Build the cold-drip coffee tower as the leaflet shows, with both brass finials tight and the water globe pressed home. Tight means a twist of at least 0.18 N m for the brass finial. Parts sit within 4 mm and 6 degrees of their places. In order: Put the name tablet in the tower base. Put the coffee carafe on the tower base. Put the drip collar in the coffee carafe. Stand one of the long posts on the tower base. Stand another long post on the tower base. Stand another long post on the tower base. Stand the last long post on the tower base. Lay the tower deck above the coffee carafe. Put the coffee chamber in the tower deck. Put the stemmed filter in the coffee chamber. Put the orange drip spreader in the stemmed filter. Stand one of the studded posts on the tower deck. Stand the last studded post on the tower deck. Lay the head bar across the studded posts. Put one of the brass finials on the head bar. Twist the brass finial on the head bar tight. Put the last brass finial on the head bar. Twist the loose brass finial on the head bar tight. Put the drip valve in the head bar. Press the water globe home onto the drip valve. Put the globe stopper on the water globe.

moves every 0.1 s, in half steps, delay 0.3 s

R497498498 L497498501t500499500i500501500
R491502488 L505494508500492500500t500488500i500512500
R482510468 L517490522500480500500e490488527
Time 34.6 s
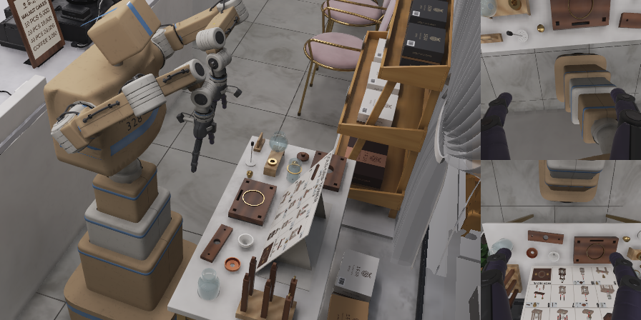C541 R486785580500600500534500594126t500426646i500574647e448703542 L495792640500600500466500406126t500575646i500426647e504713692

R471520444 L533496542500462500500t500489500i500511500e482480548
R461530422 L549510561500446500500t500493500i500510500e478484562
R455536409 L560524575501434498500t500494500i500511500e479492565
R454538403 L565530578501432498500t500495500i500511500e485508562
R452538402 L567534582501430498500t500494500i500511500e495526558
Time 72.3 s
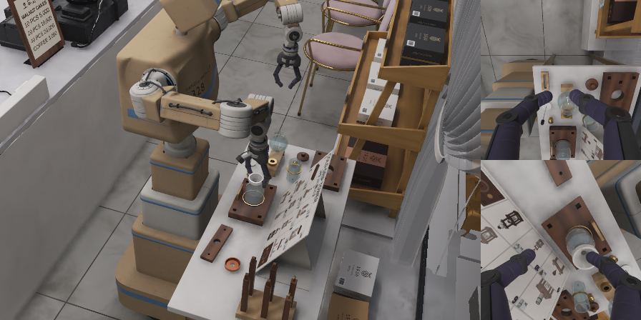C541 R531818586505600503440501580059t500462646i500538646e504724543 L562799708500600500596500473022t500519646i500481647e544719756

R490482383505476496500t500513497i500481495
R492482384506476494500t500502500i500497500
R490482383506476494500t500515496i500481494
R492480384504474493500t500497501i500505502
R491482382506474494500t500497501i500505502
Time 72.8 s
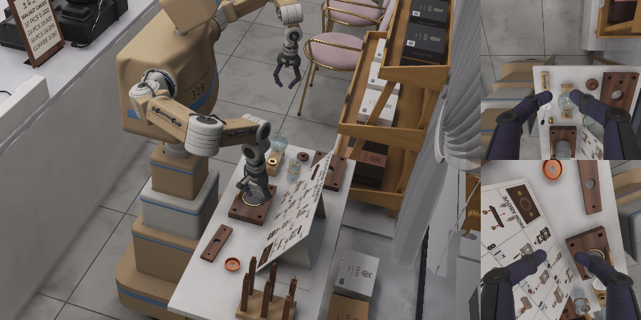C541 R530814559508599509426500567028t500476645i500521645e487721525 L562799708500600500596500473022t500519646i500481647e544719756

R493482383505474496500
R493482383505474496500t500497501
R492484387505476496500
R491488389507476497500
R492496399505478496500e543516517
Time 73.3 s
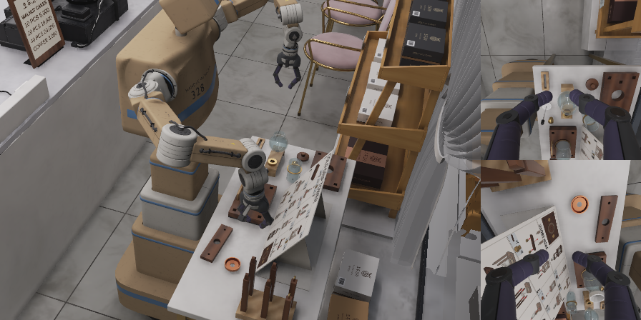C541 R528810529509598518413500549031t500476646i500523646e471721515 L562799708500600500596500473022t500519646i500481647e544719756

R495504424502482497500e546524517
R496512453501488498500e543522517
R498510480
hold
hold
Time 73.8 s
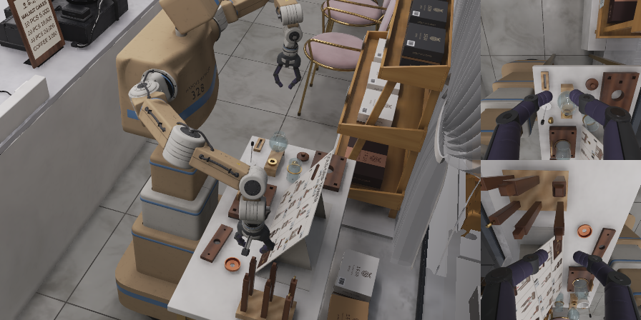C541 R527809504509596525405500532032t500475646i500524646e475724517 L562799708500600500596500473022t500519646i500481647e544719756

hold
hold
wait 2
R497496505
hold
hold
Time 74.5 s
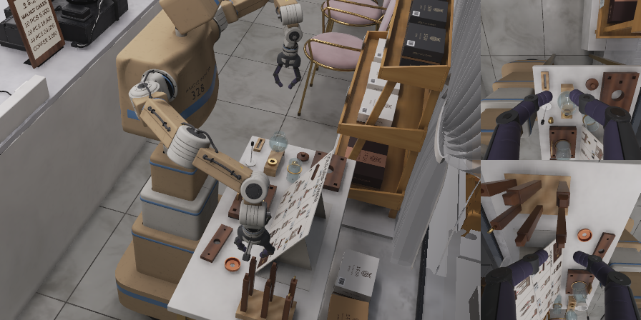C541 R527810502508597525405500531032t500475646i500524646e478725518 L562799708500600500596500473022t500519646i500481647e544719756

R498498503
hold
R498506503
R498524503
R498542503e514538504
R499552502
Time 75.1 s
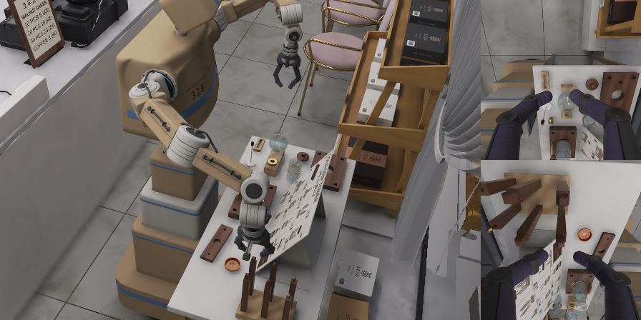C541 R527811503508597525405500531032t500475646i500524646e478725518 L562799708500600500596500473022t500519646i500481647e544719756

R497548501t500502499i500497499
R496534502t500512497i500483495
R496520502t500503499i500495499
Rt500513496i500481493
Rt500496502i500507503
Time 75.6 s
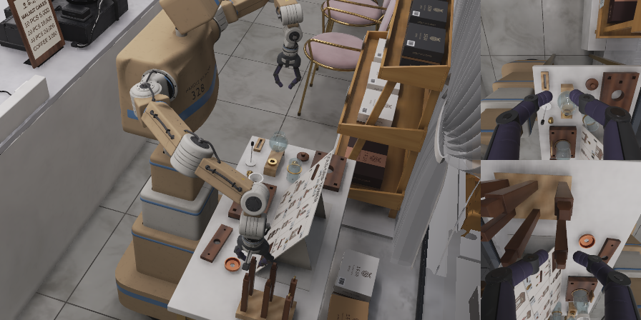C541 R527822503508597525405500531030t500476645i500523646e480733518 L562799708500600500596500473022t500519646i500481647e544719756

Ri500505503
Rt500506498i500490497
Rt500522490i500469484
Rt500531483i500458472
Rt500528485i500462475
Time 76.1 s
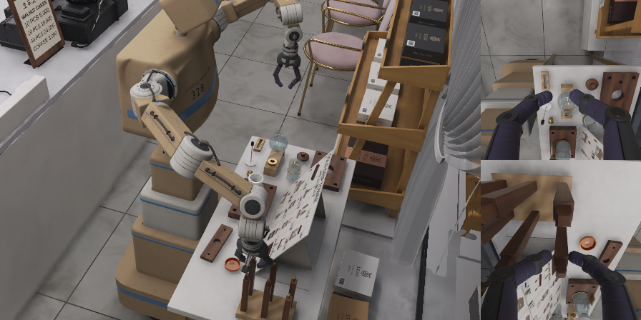C541 R527824503508597525405500531022t500479646i500518646e480734518 L562799708500600500596500473022t500519646i500481647e544719756

hold
hold
R498480503
R497460505
R497444508
R500438519
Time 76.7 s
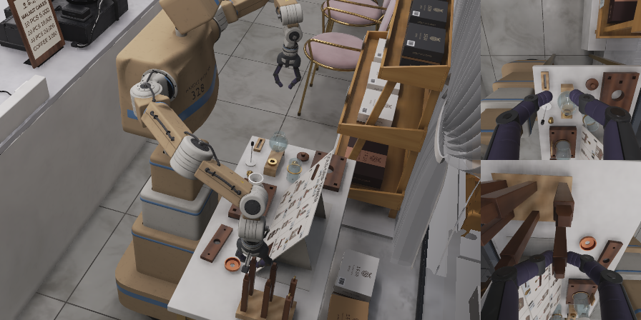C541 R527824503508597525405500531011t500485644i500512644e480734518 L562799708500600500596500473022t500519646i500481647e544719756

R504440550
R511444582
R515458601
R519468610
R518478615
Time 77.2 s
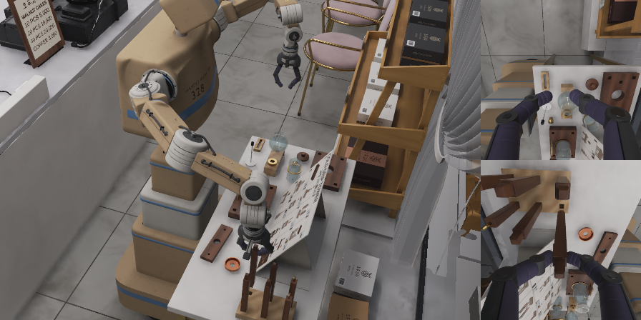C541 R528811507508597524405501531011t500485644i500512644e476727516 L562799708500600500596500473022t500519646i500481647e544719756

R517484617
R518486615e532492517
R518486615
R520486616
R519486618
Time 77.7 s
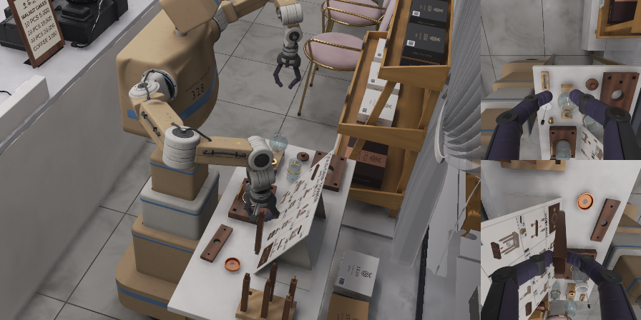C541 R533804534508597524405501531011t500485644i500512644e474724516 L562799708500600500596500473022t500519646i500481647e544719756

R520486616
R518486615
R518486615
R518486612
R518484612e559488565
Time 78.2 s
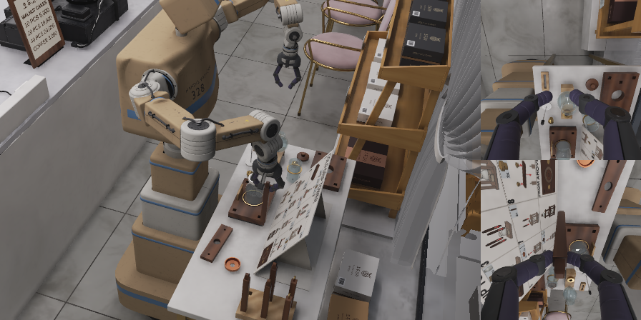C541 R538801564508597524405500531011t500485644i500512644e485722523 L562799708500600500596500473022t500519646i500481647e544719756

R517486609
R518490612
R518498612
R518514608
R517534598
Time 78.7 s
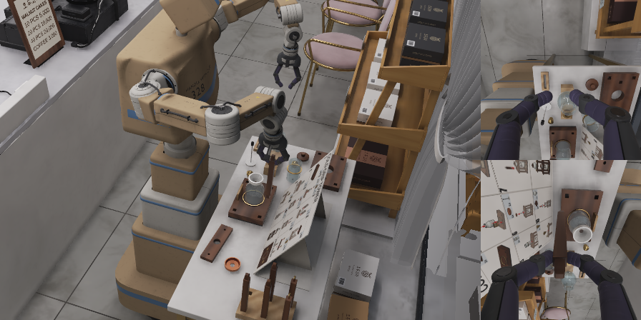C541 R543798593508597524405500531011t500485644i500512644e501720539 L562799708500600500596500473022t500519646i500481647e544719756

R510558575
R507570549
R501566524
R497548508
R498524499
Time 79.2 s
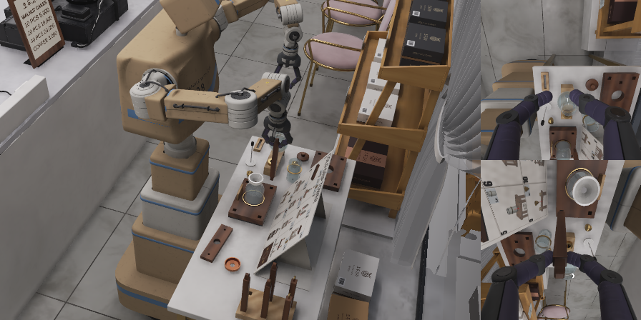C541 R548807621507597524405500531011t500485644i500512644e513727562 L562799708500600500596500473022t500519646i500481647e544719756

hold
R497498498
hold
R497498498
R497502498
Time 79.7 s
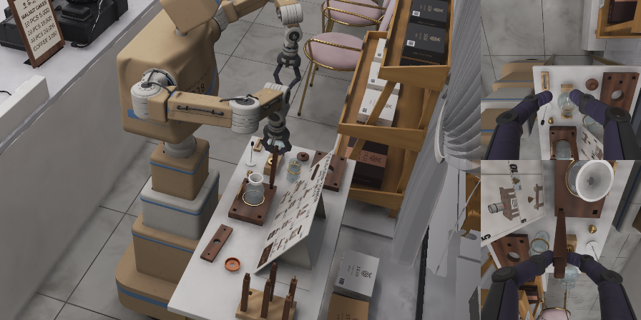C541 R549816623508597524405500531011t500485644i500512644e514732564 L562799708500600500596500473022t500519646i500481647e544719756

R497506498501502498500
R497508498
R497506498
R499504497
R498504499
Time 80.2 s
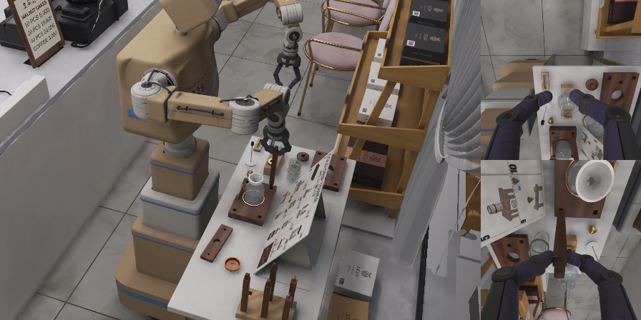C541 R549817623508597525405500531011t500485644i500512644e514733563 L562799708500600500596500473022t500519646i500481647e544719756

R497504498
R497506498
R497506498
R496508500
R497508498
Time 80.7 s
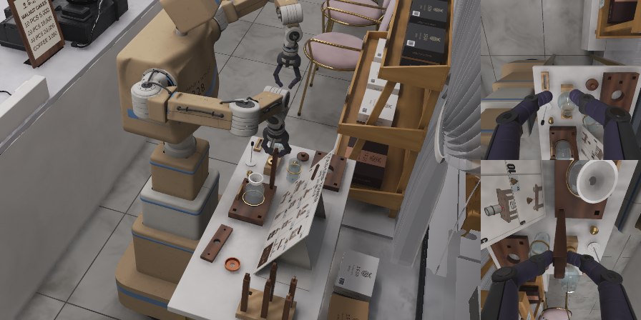C541 R549819623509596525405501532011t500485644i500512644e514734563 L562799708500600500596500473022t500519646i500481647e544719756

R498506499
R498506499
R497506501
R497506498
R497506498
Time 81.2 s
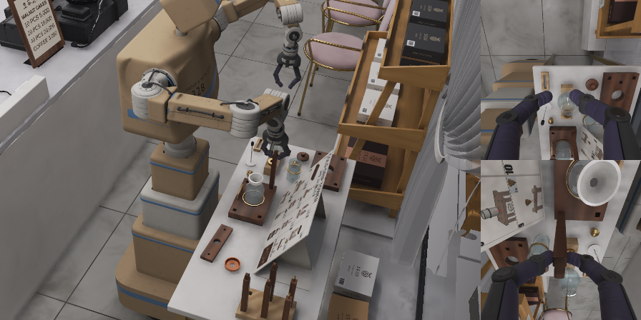C541 R549821623509596525405500532011t500485644i500512644e514736563 L562799708500600500596500473022t500519646i500481647e544719756

R497504498
hold
hold
Rt500518492i500473486
Rt500504499i500493498
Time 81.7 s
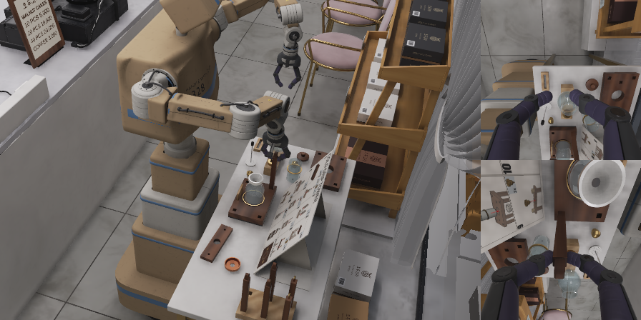C541 R549823623509596525405501532011t500485644i500512644e514737564 L562799708500600500596500473022t500519646i500481647e544719756

R496494500t500498500i500501500
R496472500t500497500i500503500
R497448498t500497500i500503500e499466497
R496432491500504500500e497454489
R490438470500510500500t500497500i500505500e489456472
R484454434500522500500t500497501i500506501e478474437
R476470403502532501500t500496501i500507501e464488417
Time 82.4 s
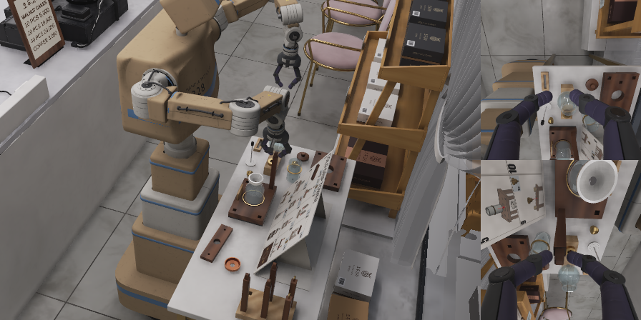C541 R549817623509596525405501532018t500481644i500516645e514734563 L562799708500600500596500473022t500519646i500481647e544719756

R473484387502536501500
R473492384499538502500t500498501i500503501
R473494384499538502500i500502501
R473496384499538502500
R472496386499538502500t500499500
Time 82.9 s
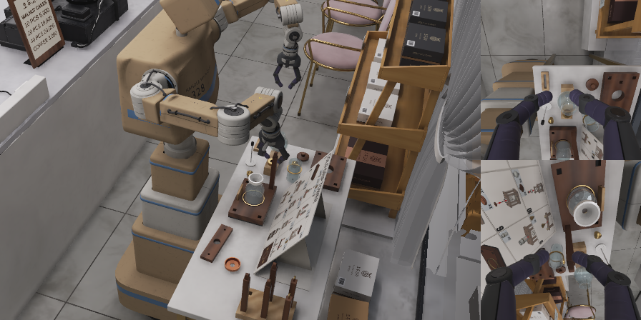C541 R545808602515596523416501554030t500476645i500523646e507727546 L562799708500600500596500473022t500519646i500481647e544719756

R473496384499538502500
R474496383500538500500e426498440
R474496383500538500500e425498446
R473496387499538502500e432502458
R473496387499538502500e432504462
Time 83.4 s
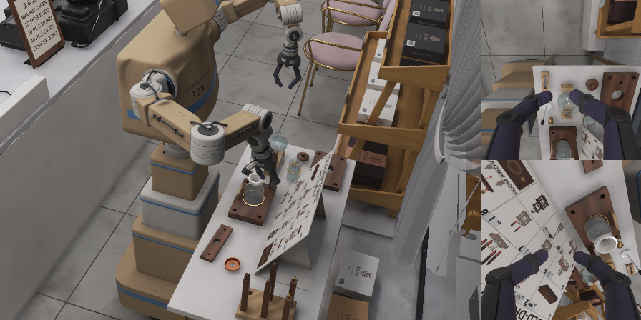C541 R538807569522596515442500581033t500475646i500524646e486728522 L562799708500600500596500473022t500519646i500481647e544719756

R473496384499538502500e431502467
R473496384500538500500
R475496385500540500500
R475494388498538499500
R475494385497538501500
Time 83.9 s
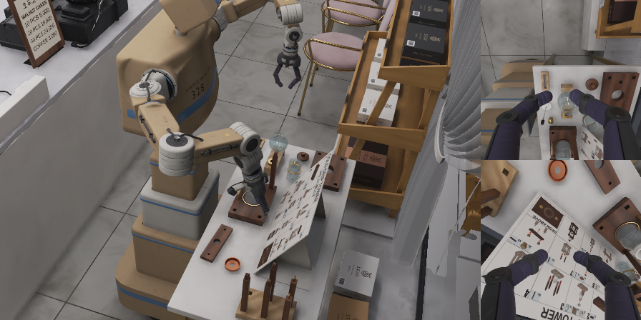C541 R532807539525596508472499596033t500475646i500524646e467729512 L562799708500600500596500473022t500519646i500481647e544719756

R475496385499538502500
R475498388500540500500
R474500390498538499500
R475504395497536501500
R480508407497532501500e503500499
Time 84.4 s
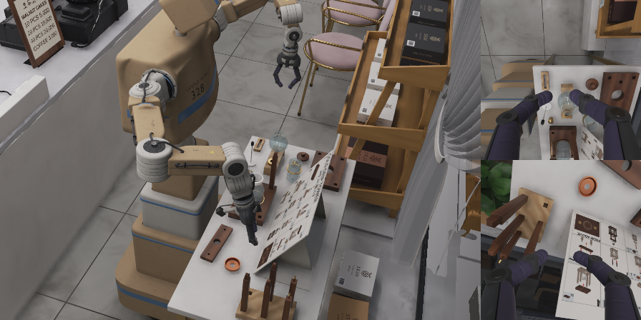C541 R527806512526597501502499600033t500475646i500524646e457730510 L562799708500600500596500473022t500519646i500481647e544719756

R486516432497524501500e507502500
R491516461497514501500e509502501
R495510485
R499500497498502499500
hold
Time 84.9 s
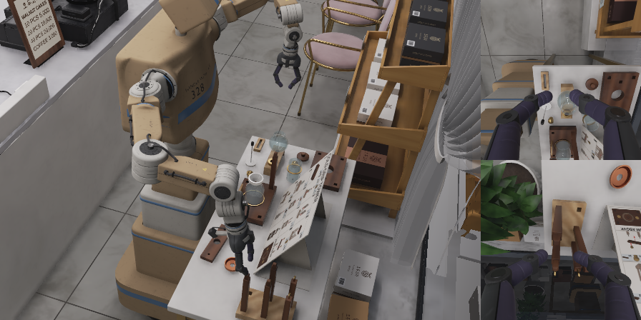C541 R522810489525597493529499596033t500475646i500524646e454731509 L562799708500600500596500473022t500519646i500481647e544718756

R498496503
R498502503
R500520504500502500500
R501540506
R500550504
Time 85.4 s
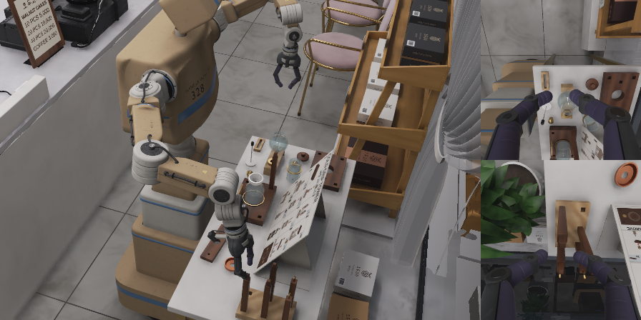C541 R521811488525597492531500595033t500475646i500524646e454731509 L562799708500600500596500473022t500519646i500481647e544719756

R498548503t500501500i500499500
R496536502t500510497i500485495
R496520502t500502500i500498500
R499506502t500512496i500482494
R499500502t500500501i500500501
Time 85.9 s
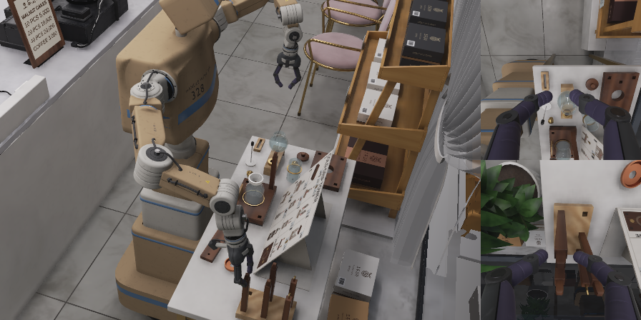C541 R522823488524597492532500595028t500477645i500522646e456736509 L562799708500600500596500473022t500519646i500481647e544719756

Rt500498502i500505502
Rt500503500i500495499
Rt500518493i500475489
Rt500529484i500460475
Rt500528484i500462475
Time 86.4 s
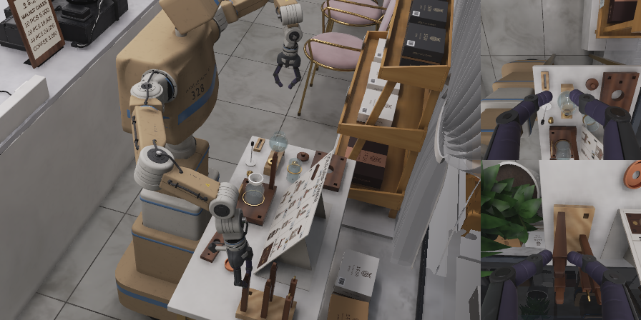C541 R522824488524597492531500595021t500480646i500517646e456737509 L562799708500600500596500473022t500519646i500481647e544719756

Rt500529484i500462475
Rt500528485
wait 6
R497478501
R497458501
R497444505
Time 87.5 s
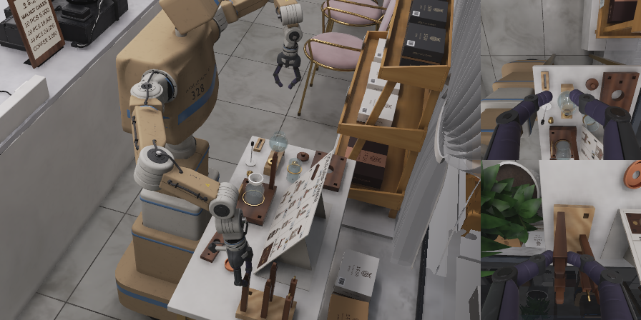C541 R522824488525597492532500595011t500485644i500512644e456737509 L562799708500600500596500473022t500519646i500481647e544719756

R499434513500498500500
R501426536500490500500
R500424561500480500500
R500432587500472500500
R502446603502466501500e501470503
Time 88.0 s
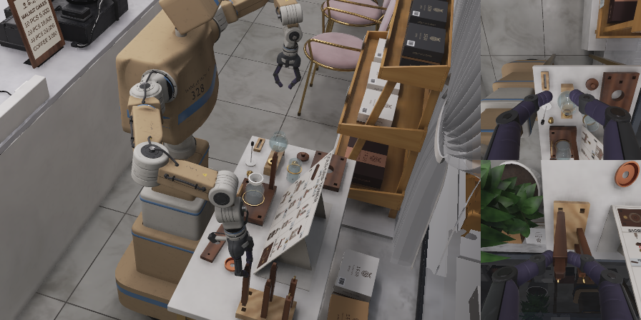C541 R522812489525596492530500595011t500485644i500512644e454733509 L562799708500600500596500473022t500519646i500481647e544719756

R503462613501464503500e511464505
R504472615501464503500e516464505
R503480617502464501500
R502480619502462501500
R502482619502462501500e539470513
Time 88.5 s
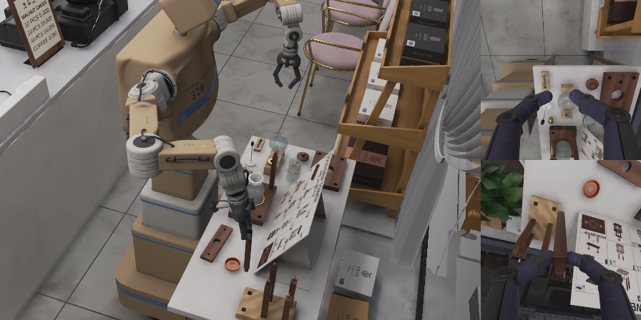C541 R523799513526596498505500600011t500485644i500512644e452726509 L562799708500600500596500473022t500519646i500481647e544719756

R502482619502462501500e546464517
R503480617502462501500
R502480619503462502500
R503482617503462502500
R502482619503462499500
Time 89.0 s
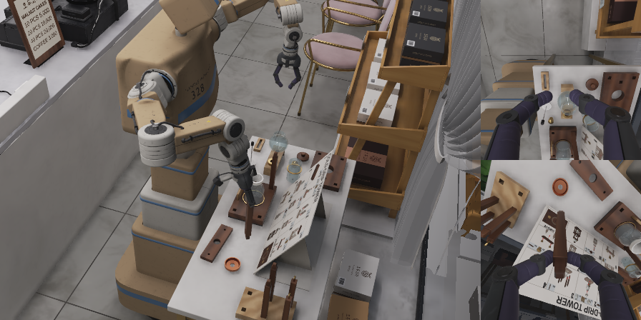C541 R524794543525597506472501596011t500485644i500512644e459719512 L562799708500600500596500473022t500519646i500481647e544719756

R501482616503464499500
R503480617502462501500e573470550
R504480615502462501500e572468559
R502480614502464501500e570472565
R501480616502464501500e569476571
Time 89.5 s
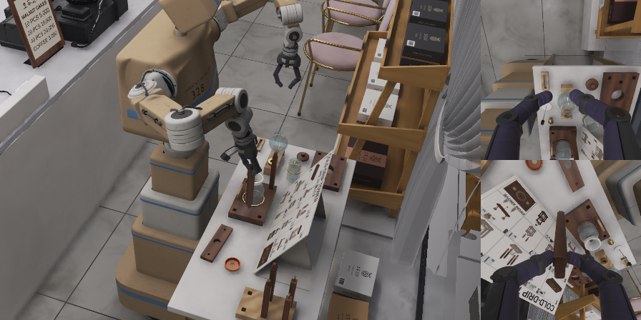C541 R525790573521597515443500582011t500485644i500512644e476712520 L562799708500600500596500473022t500519646i500481647e544719756

R502482614503462499500e561480573
R503486613501462498500
R500494613501464498500
R501516609503466499500
R502540600503468499500
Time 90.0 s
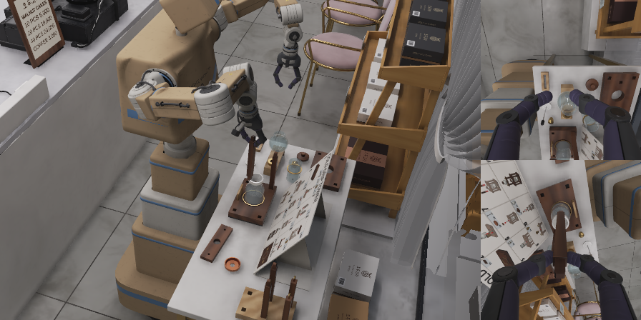C541 R526786602514597521419499558011t500485644i500512644e494705538 L562799708500600500596500473022t500519646i500481647e544719756

R502568577501474498500
R499590556501480498500
R498598529
R499594509501496498500
R498576499
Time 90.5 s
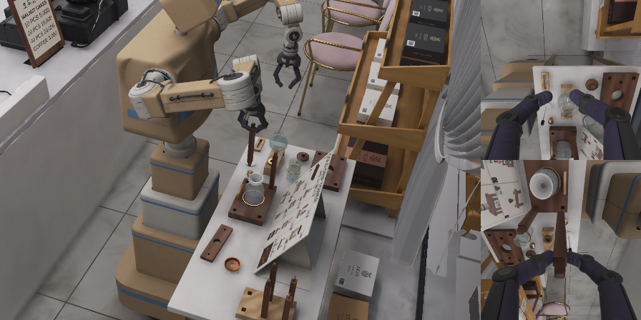C541 R527798629507597524405499533011t500485644i500512644e510712562 L562799708500600500596500473022t500519646i500481647e544719756

R498550496
R498526496
hold
R497498498
Rt500527485i500461474
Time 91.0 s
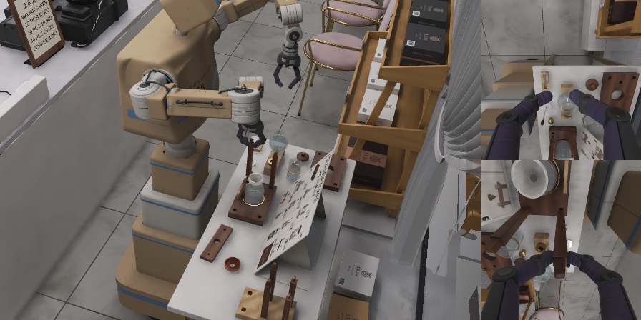C541 R527815630507597524405499531011t500485644i500512644e514724565 L562799708500600500596500473022t500519646i500481647e544719756

R497498498
R497502498500502500500
R497506498
R496508500500502500500
R496506500
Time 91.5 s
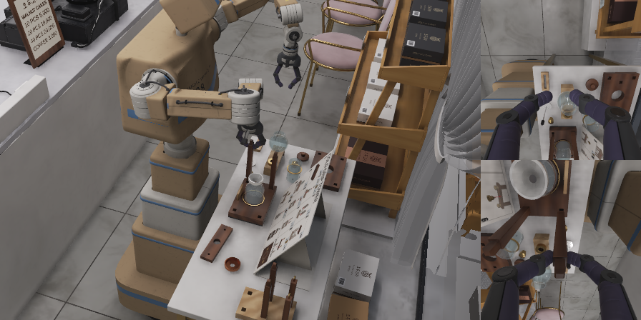C541 R527816630508597524405500531011t500485644i500512644e514725565 L562799708500600500596500473022t500519646i500481647e544719756

R496506500
R498504499
R498504499
R497506498
R497508498
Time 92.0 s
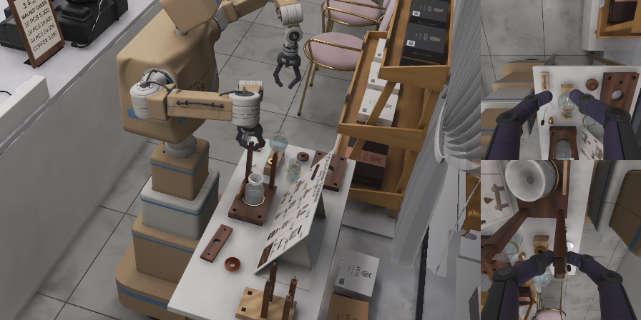C541 R526818630508597524405499532011t500485644i500512644e514727565 L562799708500600500596500473022t500519646i500481647e544719756

R497506498
R497506501
R497506501
R498508499
R497508498
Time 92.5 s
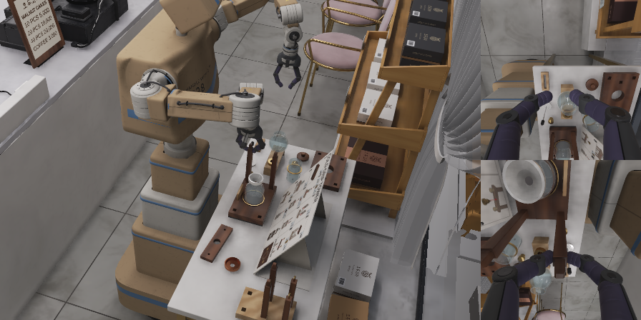C541 R526820630508597524405499532011t500485644i500512644e514729565 L562799708500600500596500473022t500519646i500481647e544719756

R497506498
R497504498
R498504499
hold
hold
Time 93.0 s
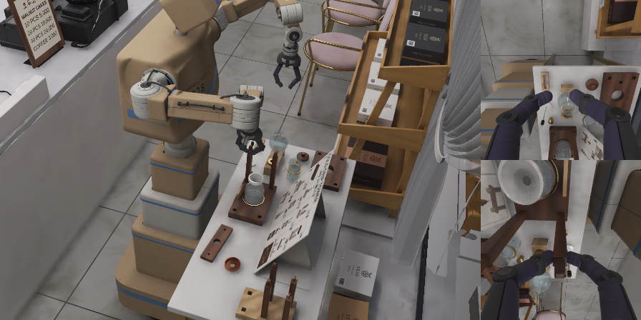C541 R526823630508597524405499532011t500485644i500512644e514730565 L562799708500600500596500473022t500519646i500481647e544719756

Rt500524487i500464477
Rt500512495i500482492
Rt500499500i500500501
Rt500498500i500502500
Rt500501500i500500499
R497482498t500499500i500501500
R498458499t500498500i500502500
R499438497500502500500t500497500
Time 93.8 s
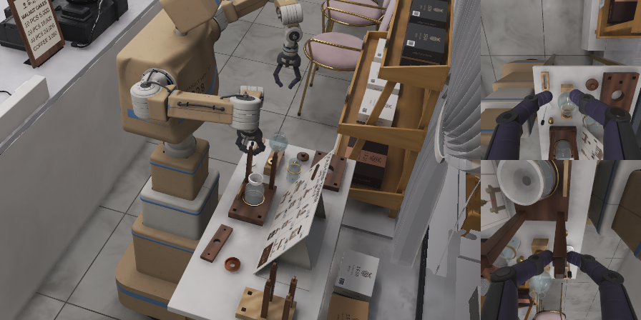C541 R526823630508597524405499532016t500482644i500515645e514731565 L562799708500600500596500473022t500519646i500481647e544719756

R499428494
R501430468500512500500t500497501i500506501
R505440430500524500500t500496501i500507501
R508458399500532500500
R508478388500536500500t500497501i500504501
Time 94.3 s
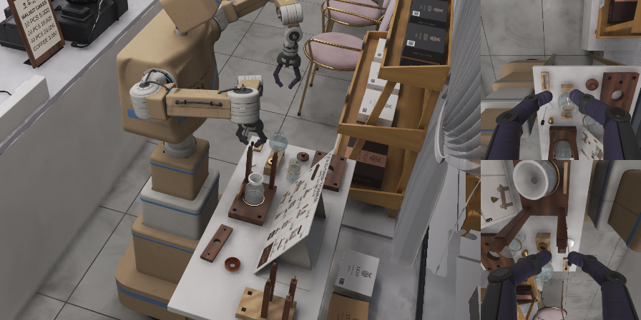C541 R527809628509597524406500535021t500479645i500517645e512721562 L562799708500600500596500473022t500519646i500481647e544719756

R509490386500538500500e451492416
R511496384499540502500e446494420
R511498384499540502500 L497498501
R508502385500540500500
R509500383498538499500
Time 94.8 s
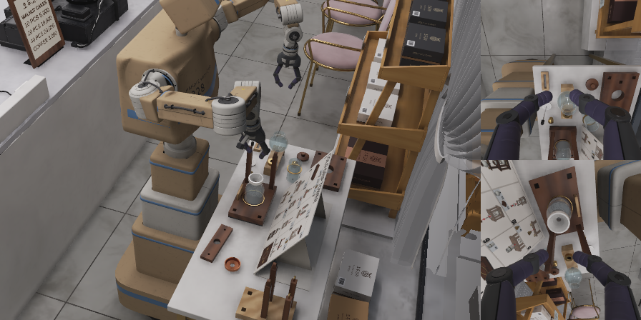C541 R530804600516597520422500563032t500475646i500524646e500717539 L562799708500600500596500473022t500519646i500481647e544719756

R509500383498538499500
R511500384500540500500
R511500384500540500500e444506461
R511500384497540501500
R511500384498540499500
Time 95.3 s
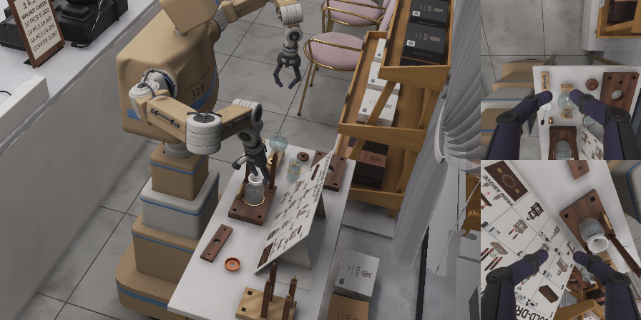C541 R533804573522597515446499584032t500475646i500524646e487719525 L562799708500600500596500473022t500519646i500481647e544719756

R509500386498540499500
R510500389498538499500
R511500387498538499500
R510500389497538501500e487500494
R511500387497540501500
